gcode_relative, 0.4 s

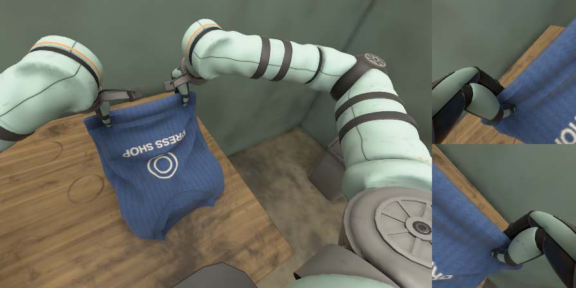R 539 -192 207, 4 0 -100, 100 1 4, 5, tips 13 28 104, 17 46 105, 4 46 104. L 539 -7 206, 4 0 -100, -100 0 -4, 4, tips 13 -30 104, 17 -46 105, 3 -47 105. Base. Head -30 42. Camera 152 -43 526, 52 -37 -77, -49 -87 8

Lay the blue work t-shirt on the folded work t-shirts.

T1 G91 G1 X31.3 Y0.8 Z-28.4 A0.2 B5.3 C0.0 S0.0
T2 G91 G1 X31.7 Y-0.4 Z-28.2 A-0.1 B5.6 C0.1 S0.0
